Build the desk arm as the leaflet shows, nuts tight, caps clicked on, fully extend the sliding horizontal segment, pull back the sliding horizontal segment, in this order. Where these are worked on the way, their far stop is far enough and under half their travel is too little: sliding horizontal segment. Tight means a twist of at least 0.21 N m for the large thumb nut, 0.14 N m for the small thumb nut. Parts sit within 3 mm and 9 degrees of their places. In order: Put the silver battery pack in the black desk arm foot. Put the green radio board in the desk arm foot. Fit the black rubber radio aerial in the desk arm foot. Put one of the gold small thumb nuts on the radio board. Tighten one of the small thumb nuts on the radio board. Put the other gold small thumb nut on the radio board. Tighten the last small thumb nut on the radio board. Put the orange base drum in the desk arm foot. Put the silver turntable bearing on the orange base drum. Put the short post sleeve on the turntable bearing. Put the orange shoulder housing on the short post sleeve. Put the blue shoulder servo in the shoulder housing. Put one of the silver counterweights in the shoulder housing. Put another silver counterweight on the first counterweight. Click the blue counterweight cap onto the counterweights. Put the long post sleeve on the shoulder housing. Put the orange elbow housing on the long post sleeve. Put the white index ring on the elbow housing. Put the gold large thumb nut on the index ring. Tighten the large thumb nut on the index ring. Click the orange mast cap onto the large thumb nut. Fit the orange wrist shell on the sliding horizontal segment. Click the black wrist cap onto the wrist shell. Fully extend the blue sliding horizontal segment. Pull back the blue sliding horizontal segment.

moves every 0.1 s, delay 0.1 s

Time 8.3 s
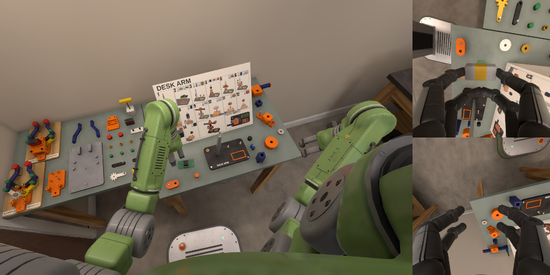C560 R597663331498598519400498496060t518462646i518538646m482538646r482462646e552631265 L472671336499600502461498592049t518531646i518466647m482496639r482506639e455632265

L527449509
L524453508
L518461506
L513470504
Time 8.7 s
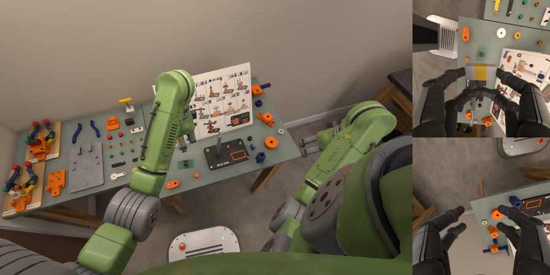C560 R597663331498598519400498496060t518462646i518538646m482538646r482462646e552631265 L483651340499600501461498592049t518531646i518466647m482496639r482506639e460615271

Re500501500 L507483502e503478502
hold
hold
hold
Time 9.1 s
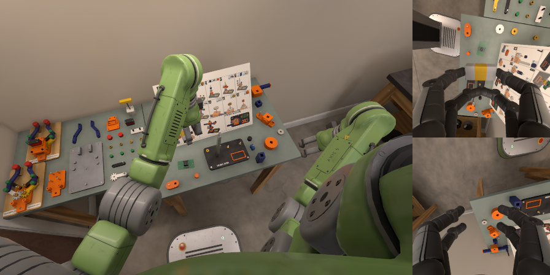C560 R597664331498598519400498496060t518462646i518538646m482538646r482462646e552632265 L486646341499600501461499592049t518531646i518466647m482496639r482506639e460610272

hold
hold
R499501499e500501500 L499501498e500502501
R499505499e500505500 L499505498e500506501
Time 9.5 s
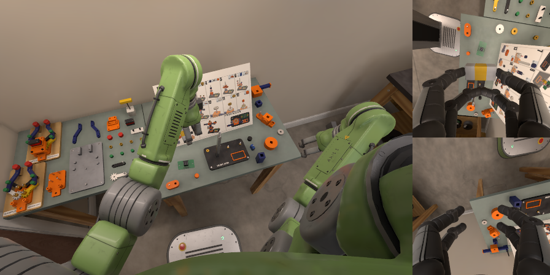C560 R597664331498598519400498496060t518462646i518538646m482538646r482462646e552632265 L486646341500600501461499592049t518531646i518466647m482496639r482506639e460610272

R499512498e499511499 L499512499e500512500
R499519498e499516499 L499520499e500518500
R499520499e499518500 L499520499e500519500
R500518499e500519500 L499519499e500519500
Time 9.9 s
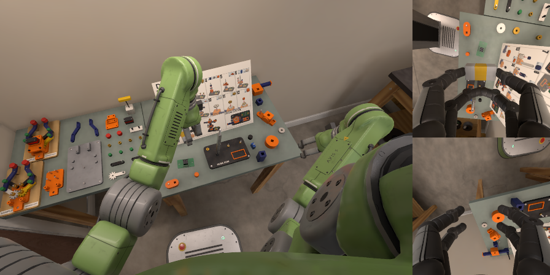C560 R597665331497598519400498496060t518462646i518538646m482538646r482462646e552632264 L485648341500600501461499592049t518531646i518466647m482496639r482506639e460611271

R500517499e500519501 L499518499e500519500
R499519499e500520500 L499519498e500520500
R499518499e500519500 L500518498e500519500
R499517499e500519500 L500517499e500518501
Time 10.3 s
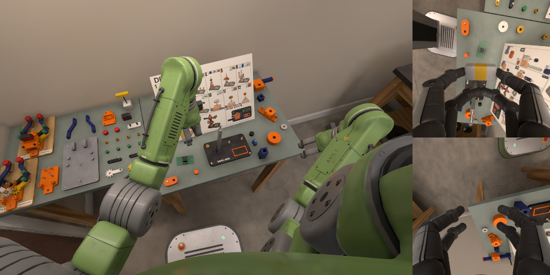C560 R597665331498598519400498496060t518462646i518538646m482538646r482462646e552632264 L486647341500600501461499592049t518531646i518466647m482496639r482506639e460611271

R499517499e500518501 L499517499e500518501
R499517499e500518500 L499517499e500518501
R499516499e500518500 L499517499e500517500
R500517499e500518500 L499517499e500518500
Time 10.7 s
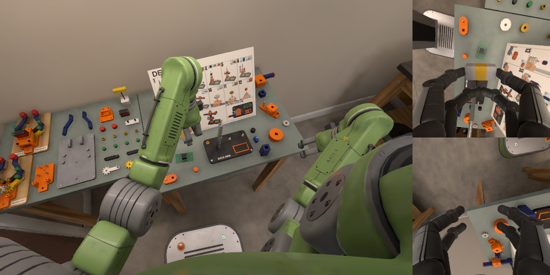C560 R597665331498598519400498496060t518462646i518538646m482538646r482462646e552632264 L486647341500600501461499592049t518531646i518466647m482496639r482506639e460611271

R500517499e500518500 L499518498e500518500
R499517498e500518500 L499517498e500518500
R499517499e500518500 L499517499e500518501
R499517499e500518500 L499516499e500517501
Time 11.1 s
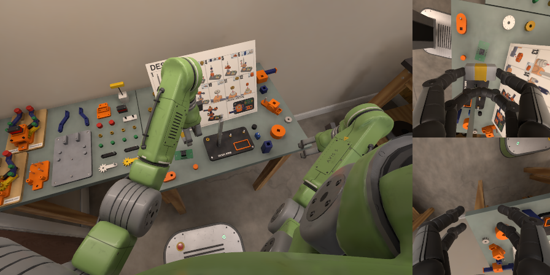C560 R597665331498598519400498496060t518462646i518538646m482538646r482462646e552632264 L485647341500600501461499592049t518531646i518466647m482496639r482506639e460611271

R499514499e501516501 L500514499e500515501
R499508499e502513502 L500508499e501511501
R500502499 Le500505501
Re501502501 Le500501501
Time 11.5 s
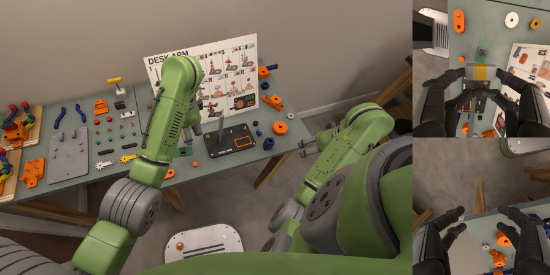C560 R597664331498598519400498496060t518462646i518538646m482538646r482462646e552632265 L486646341500600501461499592049t518531646i518466647m482496639r482506639e461610272

hold
hold
L499500499
L501500493500496500500
L505500483500489500500
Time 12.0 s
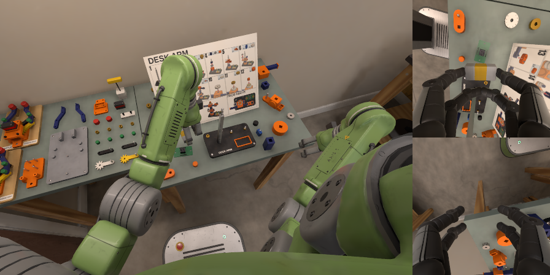C560 R597664331498598519400498496060t518462646i518538646m482538646r482462646e552632265 L486646341500600501461499592049t518531646i518466647m482496639r482506639e460610271

L513500473500479500500
L521500469500468500500
L528500473500460499500
L533500482500456499500
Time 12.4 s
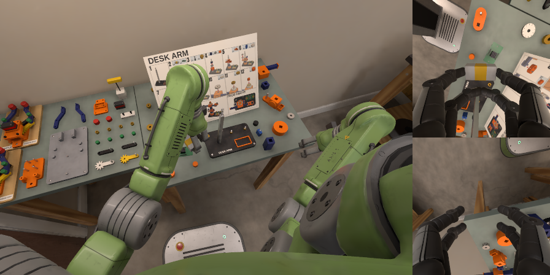C560 R597664331498598519400498496060t518462646i518538646m482538646r482462646e552632265 L492646331499600502432498573049t518531646i518466647m482496639r482506639e461612264

L536500491499456500500
L537499499499456500500
L540500504500456499500
L543499508501455499500
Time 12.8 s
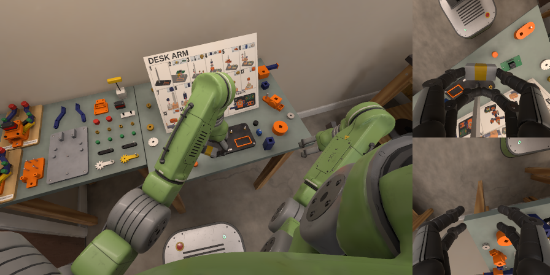C560 R597664331498598519400498496060t518462646i518538646m482538646r482462646e552632265 L506646328498600500402498519049t518531646i518466647m482496639r482506639e469611268

L548501511501463499500
L551504515500476499500
L545508518500488499500
L529512518
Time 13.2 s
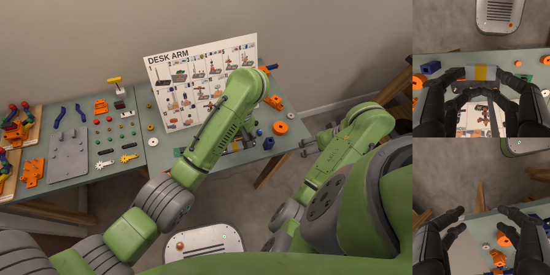C560 R597664331498598519400499496060t518462646i518538646m482538646r482462646e552632265 L525648333497600499403497474049t518531646i518466647m482496639r482506639e483612279

L515515517
L510516517502500498500
L507521521
L503531527
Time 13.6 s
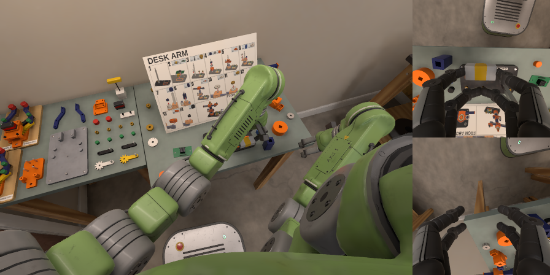C560 R597664331498598519400498496060t518462646i518538646m482538646r482462646e552632264 L533655341498600500404498472049t518531646i518466647m482496639r482506639e487614284

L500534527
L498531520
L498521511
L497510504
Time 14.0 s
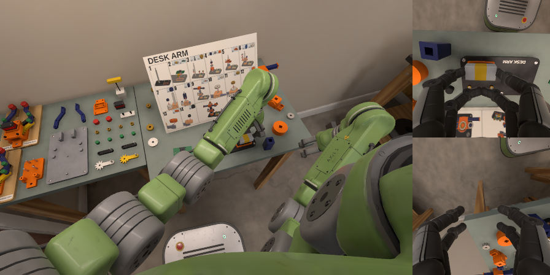C560 R597664331498598519400498496060t518462646i518538646m482538646r482462646e552632264 L533668350498600500404498472049t518531646i518466647m482496639r482506639e488614289

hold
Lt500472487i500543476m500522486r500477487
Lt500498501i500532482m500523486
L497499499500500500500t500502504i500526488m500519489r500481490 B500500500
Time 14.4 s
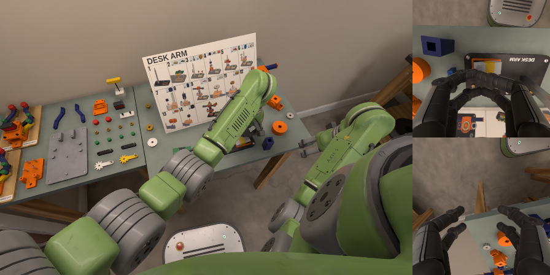C560 R596664331497598519400498496060t518462646i518538646m482538646r482462646e551632265 L534667352500600501404500472000t518497633i518488640m482496639r482506639e487614289

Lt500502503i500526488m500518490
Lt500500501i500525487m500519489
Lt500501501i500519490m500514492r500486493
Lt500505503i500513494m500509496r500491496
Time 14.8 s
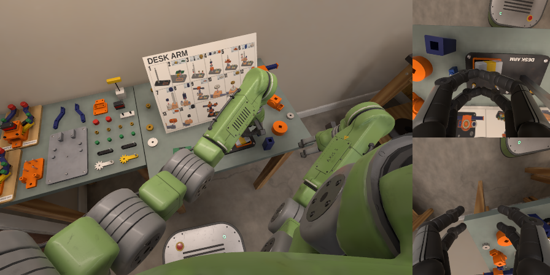C560 R597664331498598519400498496060t518462646i518538646m482538646r482462646e552632265 L536666352501600501404501471000t518501637i518491642m482495640r482506640e488613289

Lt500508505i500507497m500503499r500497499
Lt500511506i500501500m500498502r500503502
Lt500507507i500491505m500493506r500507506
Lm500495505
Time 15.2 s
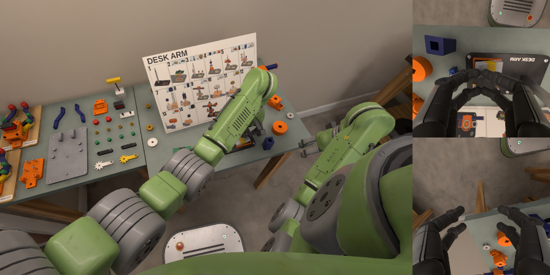C560 R597664331497598519400498496060t518462646i518538646m482538646r482462646e551632264 L535666351500600501404501471006t518511643i518489643m482493642r482508642e488614289

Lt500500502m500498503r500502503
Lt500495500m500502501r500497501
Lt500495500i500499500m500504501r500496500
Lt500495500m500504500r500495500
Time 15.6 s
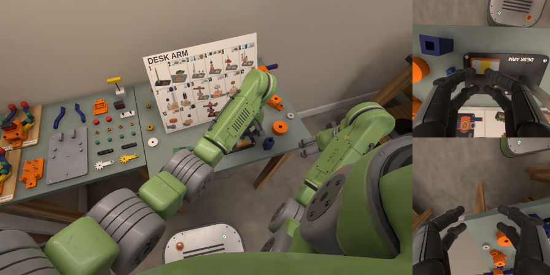C560 R597664331498598519400498496060t518462646i518538646m482538646r482462646e552632265 L535667351500600501404500472011t518510647i518482647m482490646r482511647e488614289

Lt500495500m500505500r500495500
L500498499t500508500i500502500m500492500r500507500
L501496499t500515500i500497500m500486500r500513500
L501490498t500519500i500491500m500481500r500518500
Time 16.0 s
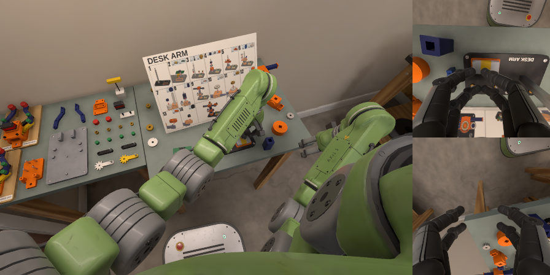C560 R597664331498598519400498496060t518462646i518538646m482538646r482462646e552632265 L535667351500600501404500472012t518511647i518483647m482490647r482511647e488613289

L501482495t500518500i500485500m500481500r500519500
L501476487t500517500i500483500m500481500r500519500
L504474474t500517500i500482500m500481500r500519500
L505477466t500515500i500484500m500484500r500516500
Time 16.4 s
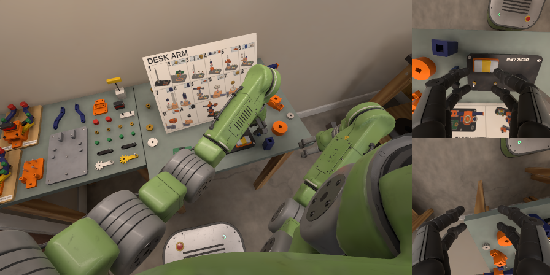C560 R597664331498598519400498496060t518462646i518538646m482538646r482462646e552632264 L536659348500600502404501472052t518535647i518466647m482466647r482534647e489614287

L505483467
L503490476
L501495487
hold
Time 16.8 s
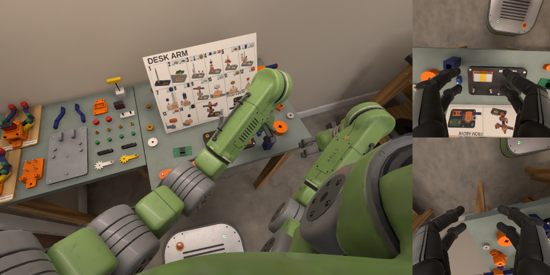C560 R597664331498598519400498496060t518462646i518538646m482538646r482462646e552632265 L538653337500600502404501472077t518547647i518454647m482454647r482546647e489615282

hold
hold
L487498495t500495500i500505500m500504500r500495500
L476497492
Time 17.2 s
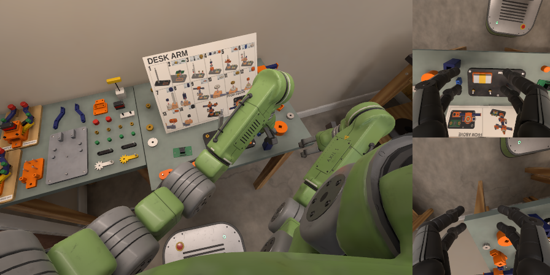C560 R597664331498598519400498496060t518462646i518538646m482538646r482462646e552632264 L538653337500600501404500472077t518547647i518453647m482454647r482546647e488616281

L475497492i500505500m500504500r500495500
L481498495t500495500i500505500m500505500r500495500
L486499496i500504500m500505500
L487499496t500493499i500511499m500511499r500489499
